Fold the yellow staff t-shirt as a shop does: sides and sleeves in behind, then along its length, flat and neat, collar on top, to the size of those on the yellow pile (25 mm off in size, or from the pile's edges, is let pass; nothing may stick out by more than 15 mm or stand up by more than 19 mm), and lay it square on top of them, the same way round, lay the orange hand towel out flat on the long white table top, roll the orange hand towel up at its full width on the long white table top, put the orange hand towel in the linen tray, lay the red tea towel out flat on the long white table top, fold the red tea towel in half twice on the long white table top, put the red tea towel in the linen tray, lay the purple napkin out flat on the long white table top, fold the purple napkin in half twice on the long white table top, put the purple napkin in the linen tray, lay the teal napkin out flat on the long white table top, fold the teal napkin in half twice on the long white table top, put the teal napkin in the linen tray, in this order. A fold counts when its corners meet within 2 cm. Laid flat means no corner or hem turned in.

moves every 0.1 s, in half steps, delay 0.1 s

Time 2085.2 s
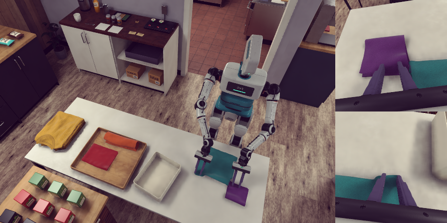C550 R560930444473579445410500543025e567847550 L629928420478574436406501533038e700876513

hold
hold
R498504500500500500493
hold
R500504500
hold
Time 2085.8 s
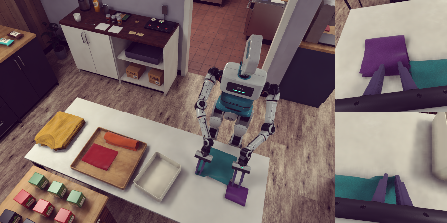C550 R560930444473578444410500543018e567847550 L629928420478574436406501533038e700876513

R500504500502500500494
hold
hold
hold
R500504500500500500495
hold
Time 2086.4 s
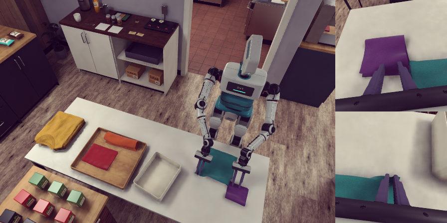C550 R560930444473579445410499543006e567847550 L629928420478574436406501533038e700876513

R500504502500500500503
hold
hold
hold
R500504500500500500495
hold
